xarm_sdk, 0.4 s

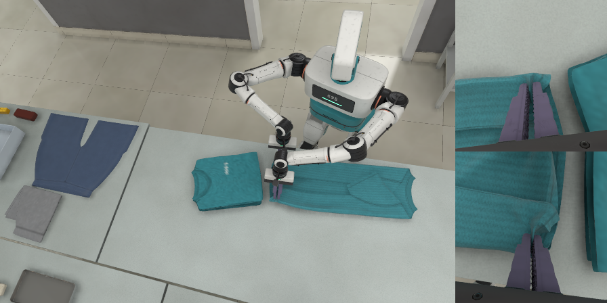R 424 -114 874, 18 -2 -98, 44 -89 9, 3. L 600 -27 875, 33 6 -94, 43 -90 10, 7. Base. Camera 1039 354 2540, -27 -38 -88, -57 80 -18
right.set_servo_cartesian([423.9, -113.7, 874.0, 174.6, -8.7, 26.9])
right.set_gripper_position(23)
left.set_servo_cartesian([599.6, -27.1, 875.2, 174.1, -18.8, 27.6])
left.set_gripper_position(49)
base.move(0.0, 0.0, 0.0)

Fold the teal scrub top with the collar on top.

right.set_servo_cartesian([430.1, -124.9, 917.1, 167.3, -7.7, 27.7])
right.set_gripper_position(2)
left.set_servo_cartesian([605.0, -38.7, 918.3, 166.8, -16.5, 29.2])
base.move(0.1, 0.2, 0.0)
